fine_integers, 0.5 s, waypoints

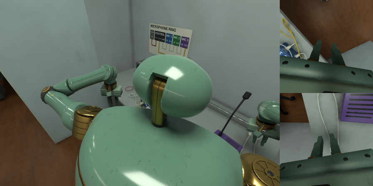R 431 -436 925, 0 -23 -97, 33 92 -22, 19. L 347 334 998, 0 0 -100, -26 97 0, 27. Base. Camera -118 -41 1507, 73 32 -60, 38 -92 -2
43090,-43591,92481,5078,30398,-3601,1878,34663,33352,99801,4105,-31141,29,2749,0,0,0

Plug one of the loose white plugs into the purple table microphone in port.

55807,-47245,85776,4312,29390,-7208,1878,34650,33347,99801,4105,-31135,28,2749,0,-1,3
